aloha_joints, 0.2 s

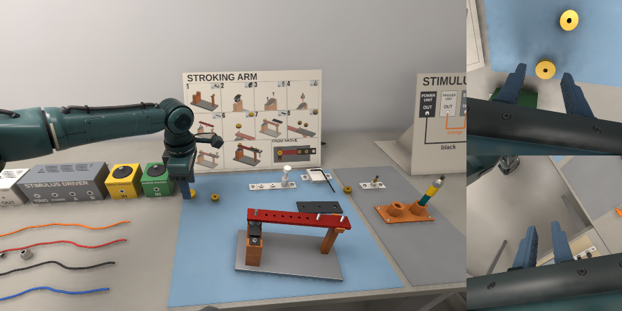R joints 55 135 -33 137 -52 91 -49, 179 -396 1079, -1 0 -100, 89 -45 -1, 20. L joints 95 18 -105 76 98 -78 -40, 529 69 890, 1 -1 -100, -99 11 -1, 50. Torso joints 359. Base. Head -6 37. Camera 116 -9 1300, 79 -8 -60, -10 -100 0
[1.658, 0.316, -1.826, 1.332, 1.707, -1.359, -0.690, 0.45, 0.957, 2.362, -0.581, 2.389, -0.903, 1.594, -0.852, 0.18, 0.359, 0.000, 0.000, 0.000, -0.100, 0.650]

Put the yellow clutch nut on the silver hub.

[1.634, 0.312, -1.853, 1.332, 1.693, -1.320, -0.685, 0.45, 0.957, 2.361, -0.585, 2.392, -0.906, 1.590, -0.851, 0.18, 0.360, 0.000, 0.000, 0.000, -0.101, 0.650]
